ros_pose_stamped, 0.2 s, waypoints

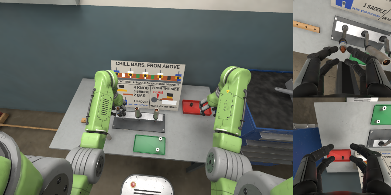R 473 -288 1024, 0 0 -100, -1 100 0, 40, tips 18 -28 147, 18 28 147, -18 28 146, -18 -28 146. L 459 201 980, 0 0 -100, 22 -97 0, 21, tips 19 19 146, 18 -18 146, -18 -15 144, -18 15 144. Base. Head 5 55. Camera 105 6 1640, 57 5 -82, 9 -100 0
right_pose: {position: {x: 0.4732, y: -0.2875, z: 1.0241}, orientation: {x: -0.005, y: 1.000, z: 0.000, w: 0.002}}
right_gripper: {position: 0.0401}
right_thumb: {thumb_x: 0.0184, thumb_y: -0.0282, thumb_z: 0.1467}
right_index: {index_x: 0.0184, index_y: 0.0279, index_z: 0.1466}
right_middle: {middle_x: -0.0184, middle_y: 0.0277, middle_z: 0.1463}
right_ring: {ring_x: -0.0184, ring_y: -0.0284, ring_z: 0.1462}
left_pose: {position: {x: 0.4593, y: 0.2006, z: 0.9799}, orientation: {x: 0.994, y: 0.113, z: -0.001, w: 0.001}}
left_gripper: {position: 0.0208}
left_thumb: {thumb_x: 0.0188, thumb_y: 0.0191, thumb_z: 0.1461}
left_index: {index_x: 0.0184, index_y: -0.0177, index_z: 0.1457}
left_middle: {middle_x: -0.0184, middle_y: -0.0146, middle_z: 0.1444}
left_ring: {ring_x: -0.0184, ring_y: 0.0145, ring_z: 0.1444}
base: {forward: 0.0000, left: 0.0000, turn_left: 0.000}
head: {pan: 0.086, tilt: 0.959}

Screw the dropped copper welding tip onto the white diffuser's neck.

right_pose: {position: {x: 0.4733, y: -0.2875, z: 1.0240}, orientation: {x: -0.005, y: 1.000, z: 0.000, w: 0.002}}
right_thumb: {thumb_x: 0.0184, thumb_y: -0.0283, thumb_z: 0.1467}
right_index: {index_x: 0.0184, index_y: 0.0280, index_z: 0.1465}
right_middle: {middle_x: -0.0184, middle_y: 0.0278, middle_z: 0.1462}
right_ring: {ring_x: -0.0184, ring_y: -0.0285, ring_z: 0.1462}
left_pose: {position: {x: 0.4596, y: 0.1988, z: 0.9804}, orientation: {x: 0.989, y: 0.151, z: -0.001, w: 0.001}}
left_gripper: {position: 0.0220}
left_thumb: {thumb_x: 0.0188, thumb_y: 0.0194, thumb_z: 0.1464}
left_index: {index_x: 0.0184, index_y: -0.0182, index_z: 0.1457}
left_middle: {middle_x: -0.0184, middle_y: -0.0186, middle_z: 0.1461}
left_ring: {ring_x: -0.0184, ring_y: 0.0188, ring_z: 0.1463}
base: {forward: 0.0001, left: 0.0000, turn_left: 0.000}
head: {pan: 0.087, tilt: 0.959}
